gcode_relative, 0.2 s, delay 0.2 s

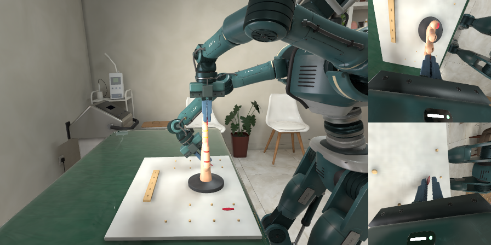R 431 -158 41, -65 0 -76, -76 -1 65, 13. L 439 39 279, 0 0 -100, -100 -3 0, 2. Base. Camera 478 810 452, 5 -97 -24, -100 -4 -4

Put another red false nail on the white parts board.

T1 G91 G1 X6.9 Y0.5 Z7.8 A0.0 B0.0 C0.0 S12.0
T2 G91 G1 X0.0 Y-0.1 Z6.8 A0.0 B0.0 C0.0 S0.0
